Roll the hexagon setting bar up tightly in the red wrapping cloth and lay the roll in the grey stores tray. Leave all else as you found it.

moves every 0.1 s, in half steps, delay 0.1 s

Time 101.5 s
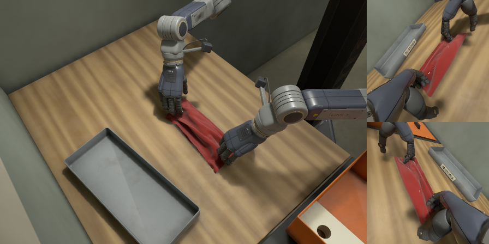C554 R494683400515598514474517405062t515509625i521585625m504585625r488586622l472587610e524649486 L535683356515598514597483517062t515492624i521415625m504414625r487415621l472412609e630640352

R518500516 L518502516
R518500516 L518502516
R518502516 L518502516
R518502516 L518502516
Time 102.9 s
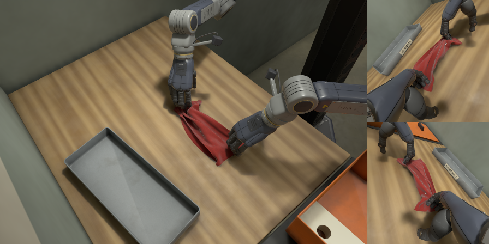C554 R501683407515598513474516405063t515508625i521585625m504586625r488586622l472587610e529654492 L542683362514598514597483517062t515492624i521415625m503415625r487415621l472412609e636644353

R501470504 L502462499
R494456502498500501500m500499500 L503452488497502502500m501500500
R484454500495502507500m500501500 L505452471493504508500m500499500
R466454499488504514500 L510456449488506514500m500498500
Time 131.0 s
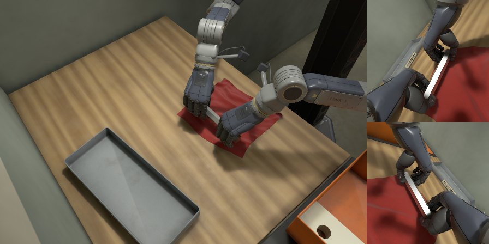C554 R511679388500600499468499405010t521534623i521564626m504555624r487554622l472556610e532656485 L531679365500600500599500514016t520467623i521433625m504440624r488441622l473438610e632645355

R529486531500494500500t495506499i500490498m500502501 L530486532500498500500t498479492i499518495m500503499r500501500l500501500e517510505
R533494535t494504499i500491498 L534494537500498500500t498478491e521514507
R534498534500494500500t494504499i500492498m500502501 L536496536500498500500t498478491i500518495m500504499r500502500l500501500e521514507
R530498532500492500500t495503499i500493498 L533498532500498500500t498477490i500519494l500501500e519514508
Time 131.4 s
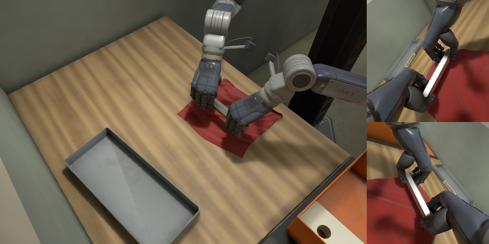C554 R517677394500600499470499404014t521531624i521564627m504556624r487553622l472556610e534659489 L537677371500600500599501516010t520464623i520435625m504442623r488441622l472440610e636647356

R524498527503494500500t495502499 L527498527500498500500t498476490i500520494m501504499l500502500e515512509
R519498521i500494499m500501500 L520498520t497478491i500519494m501503499e511508507
R513498513t495506499i500494499 L513498513t497480492i500517495e507502502
Rt496511497i500493498m500499499 Lt496483493i500516495m500502499e502500499
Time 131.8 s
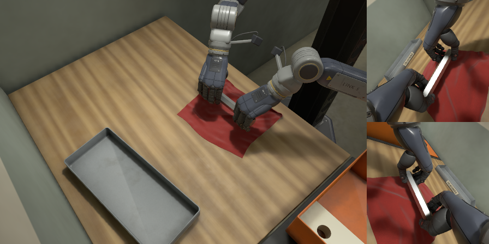C554 R522677399500600500473500404016t521529624i521563626m504557625r487553622l472556610e538662492 L542677376499600500598501518009t520463623i520435625m504443624r488443622l472441610e639650358

Rt496513497i500492498 L502496503t496485494i501514496m500501499
R501496502t496510497 Lt496486495
Ri500491498m500499500 Lt496487496i501513497
Rt496509497 Lm500501500
Lt495487495
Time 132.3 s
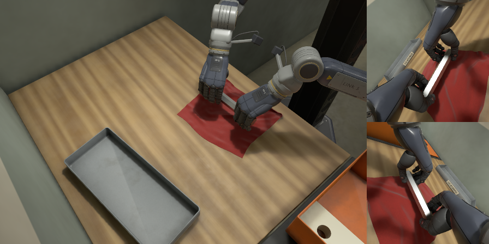C554 R522677399500600500473500404014t520531624i521564626m504556624r487553622l472556610e538662493 L543677377500600500598500519010t521464623i521435625m504442623r488443622l472442610e640650358

L504496505t495487495m499500500
Lt495488496i500512497
Lt495489496
Rt497511497 Lm501500500
hold
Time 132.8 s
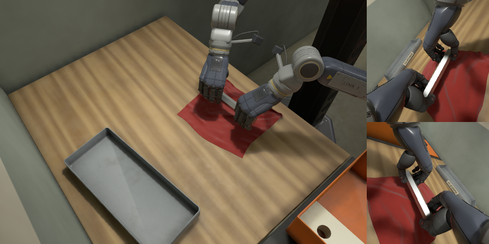C554 R522677399500600500473500404014t520530624i521563626m504556624r487553622l472556610e538662493 L543677377500600500598500519011t521465623i521435626m504442624r488443622l472442610e640650358

R501500504500496500500 L501500504
R500510510500494500500 L501508512500500500500
R500520513500494500500 L504518518500498500500t495488496i500513497
R500522513500494500500 L504520518
R500518510 L504518512498500501500
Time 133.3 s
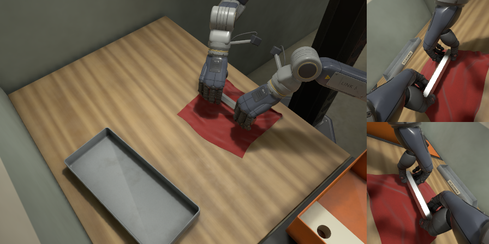C554 R522680401500600500475500403014t520530624i521563626m504556624r487553622l472556610e540663494 L543679379500600500598500520011t521465623i521435626m505442624r488443622l472442610e640652359

R501516504 L502516506
R501514502 L502514503
L501508502t494489496
R501500502
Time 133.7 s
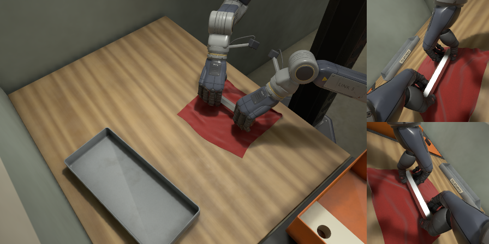C554 R521684402500600500477500403014t520530624i521563626m504556624r487553622l472556610e542665496 L543684380500600499598500521012t521465623i521435626m505442624r488443622l472442610e641654362

Rt496511497i500489497 L502496503500502500500
hold
R501498502500500500500t496510497i500490497 L502498503500500500500t495492498i500509498
Rt495505499i500496498m500505501r500506501l499505500 Lt498497499i500503499
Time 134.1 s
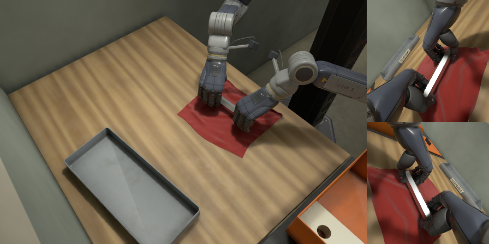C554 R521684402500600500477500403014t520530624i521562626m504556624r487553622l472556610e543665496 L543684380500600500598500522012t521465623i521435626m505442624r488443622l472442610e641654362

R503496500t495495500i500507499m500514501r500511500l499511501 L501498502t500501500i500499500m500499500r500499500l500499500
Rt495488500i500512499m500519501r500523500l500521500 Lt500502500i500498500m500497500r500497500l500497500
Rt496486501i500514500m500516501r500518499 L501496502t499503500i500497500m500496500r500496500l500496500
Rt497489500i500511500m500509500l501511499 Lt499503500i500496500m500495500r500495500l500495500
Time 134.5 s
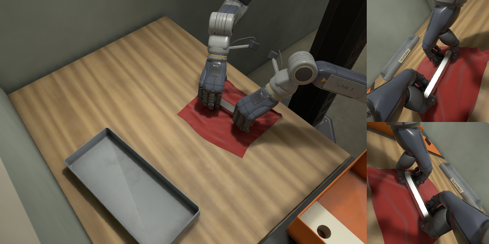C554 R522684402500600500476500403035t516522624i521571625m504571625r487570622l471571610e543665496 L543685380500600500598500522018t521469624i520432626m505440624r488441621l472440610e641654362

Rt499495500i500505500r500504500l501505499 Lt496512500i500491499m500486501r500485500l498483500
Rt500500499i500501500 Lt494515500i501491499m500484501r500488500l500484500
Rt500502500i500498500 Lt493515500i501492499m500486501r500490500l500487499
Rl500501500 Lt497505500i501498499m500495500r500494500l501495499
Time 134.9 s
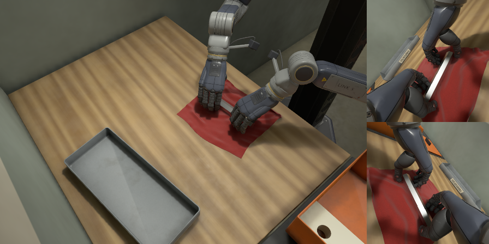C554 R522684402500600500477500403047t515516624i521578625m504577625r487577622l472579609e542665496 L543684380500600500598500521044t517482624i521422626m504425625r488428622l472424610e641654362

R501500502 Lt499499500i500502500
Lm500502500
L500498503t500498500
R503498500
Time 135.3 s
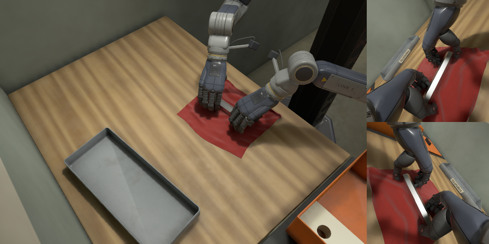C554 R522684402500600500477500403045t515517624i521577625m504577625r487577622l472579609e542665496 L543684380500600500598500521046t515484624i521423625m504423625r488423622l472421609e641654362

hold
R503498500
R503498500 L500498503
R503498500
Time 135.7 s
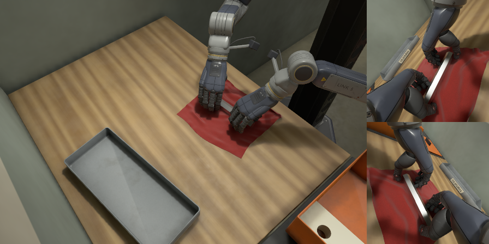C554 R522684401500600500477500403045t515517624i521577625m504577625r487577622l472579609e542665496 L543684381500600500598500521045t515484624i521423625m504423625r488423622l472421609e640654362

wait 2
R501498502
hold
R501494502 L501494502
R501474502e483490498 L501474502e492486486
R504454505498496501500e473482495 L505452503500504500500e490478477
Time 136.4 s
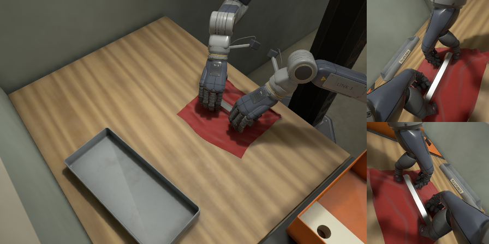C554 R522683401500600500477500403045t515517624i521577625m504577625r487577622l472579609e542665496 L543683381500600500598500521045t515484624i521423625m504423625r488423622l472421609e640654362

R511454517500480500500 L519454511500522500500e507478479
R521466530500462500500 L532466518500540500500e528480481
R527482537500450500500 L543482522500552500500e542482482
R532496544500442500500 L549496527500560500500e546484487
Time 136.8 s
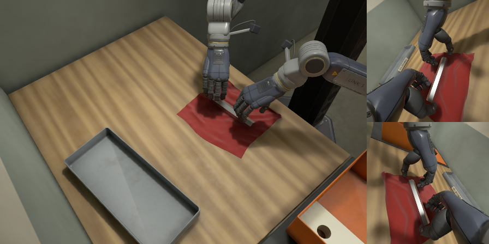C554 R525674406499600500497500400045t515517624i521577625m504577625r487577622l472579609e538662497 L547674383500600499600500500045t515483624i521423625m504423625r488423622l472421609e642649357

R533502545500438500500 L552502528500564500500
R532502544500440500500 L548502526500562500500
R523506535502448499500 L539506520502554499500
R515512526502460499500 L530512515502542499500
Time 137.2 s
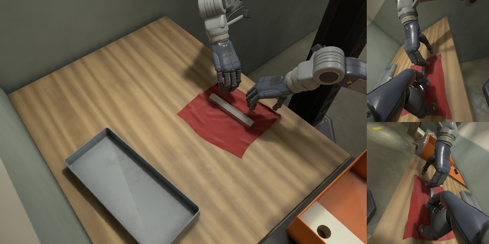C554 R532675415499600499541500409045t515517624i521577625m504577625r487577622l472579609e537661502 L558675389499600499589501455045t515483624i521423625m504423625r488423622l472421609e651646355

R512522516502478499500 L520524510502524499500
R509528511500492500500 L512528509500508500500
R505518506 L507518505
hold
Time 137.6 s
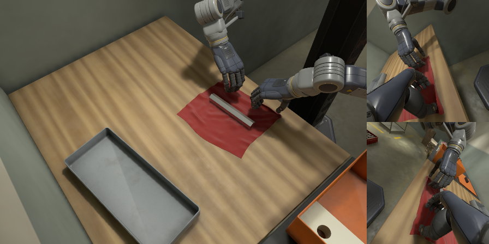C554 R534680418499600499554500416045t515517624i521577625m504577625r487577622l472579609e538662503 L562680391499600500581501441045t515483624i521423625m504423625r488423622l472421609e654646356

R501500502
hold
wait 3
L500500500
hold
